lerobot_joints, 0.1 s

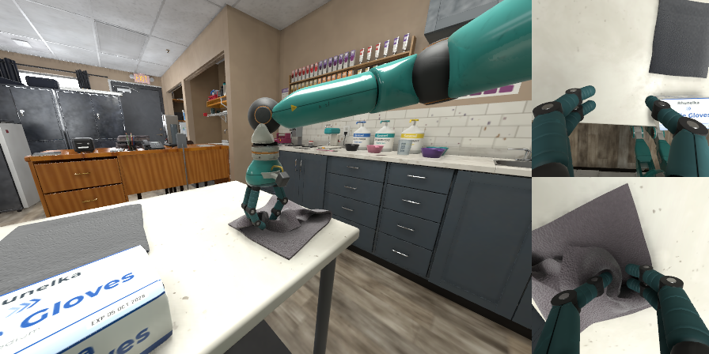R joints 74 70 -72 97 -92 78 142, 475 -309 881, 0 0 -100, 17 99 0, 18, tips 0 -20 145, 12 15 147, -12 16 147. L joints 84 75 -47 104 -91 98 -42, 499 291 1116, 29 0 -96, 1 -100 0, 70, tips 0 44 146, 12 -42 147, -12 -43 147. Torso joints 480. Head -40 14. Camera 179 -60 1084, 74 -63 -25, -65 -76 0
{"right_j1.pos": 74.1, "right_j2.pos": 70.4, "right_j3.pos": -71.8, "right_j4.pos": 96.8, "right_j5.pos": -91.9, "right_j6.pos": 78.4, "right_j7.pos": 142.2, "right_grip.pos": 15, "right_thumb_x.pos": 0.0, "right_thumb_y.pos": -19.9, "right_thumb_z.pos": 145.0, "right_index_x.pos": 11.5, "right_index_y.pos": 14.9, "right_index_z.pos": 146.7, "right_middle_x.pos": -11.5, "right_middle_y.pos": 16.2, "right_middle_z.pos": 146.6, "left_j1.pos": 84.2, "left_j2.pos": 75.3, "left_j3.pos": -46.8, "left_j4.pos": 103.8, "left_j5.pos": -91.3, "left_j6.pos": 98.0, "left_j7.pos": -42.0, "left_grip.pos": 55, "left_thumb_x.pos": 0.0, "left_thumb_y.pos": 44.2, "left_thumb_z.pos": 145.7, "left_index_x.pos": 11.5, "left_index_y.pos": -42.5, "left_index_z.pos": 146.9, "left_middle_x.pos": -11.5, "left_middle_y.pos": -43.1, "left_middle_z.pos": 146.7, "t1.pos": 479.6, "pan.pos": -40.2, "tilt.pos": 14.3}

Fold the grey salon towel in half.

{"right_j1.pos": 74.1, "right_j2.pos": 69.9, "right_j3.pos": -71.9, "right_j4.pos": 96.9, "right_j5.pos": -92.2, "right_j6.pos": 78.3, "right_j7.pos": 143.4, "right_grip.pos": 44, "right_thumb_x.pos": 0.0, "right_thumb_y.pos": -38.9, "right_thumb_z.pos": 145.0, "right_index_x.pos": 11.5, "right_index_y.pos": 34.2, "right_index_z.pos": 146.6, "right_middle_x.pos": -11.5, "right_middle_y.pos": 35.7, "right_middle_z.pos": 146.1, "left_j1.pos": 84.2, "left_j2.pos": 75.3, "left_j3.pos": -46.8, "left_j4.pos": 103.8, "left_j5.pos": -91.3, "left_j6.pos": 98.0, "left_j7.pos": -42.0, "left_grip.pos": 55, "left_thumb_x.pos": 0.0, "left_thumb_y.pos": 44.5, "left_thumb_z.pos": 145.7, "left_index_x.pos": 11.5, "left_index_y.pos": -42.8, "left_index_z.pos": 146.9, "left_middle_x.pos": -11.5, "left_middle_y.pos": -42.7, "left_middle_z.pos": 146.7, "t1.pos": 479.6, "pan.pos": -40.1, "tilt.pos": 14.2}
